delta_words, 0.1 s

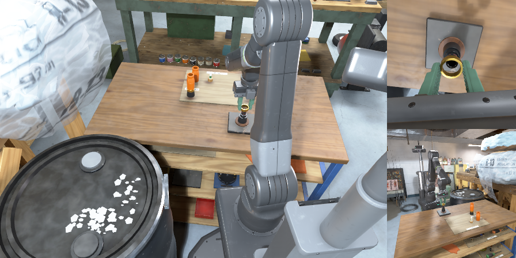R 213 766 827, 0 100 0, 99 0 10, 34. Base. Camera 1725, 0 74 67, 100 0 0

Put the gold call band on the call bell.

R down 15 tipaway 0 close 34 B500500500
